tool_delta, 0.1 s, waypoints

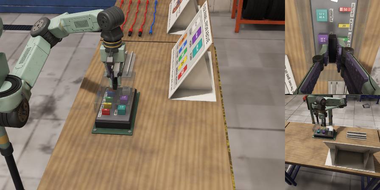R -113 732 1130, 0 100 0, -100 0 9, 13. Base. Camera 1757, -1 58 82, 100 2 0

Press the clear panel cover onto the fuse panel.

R498501514500500500487 B500500500
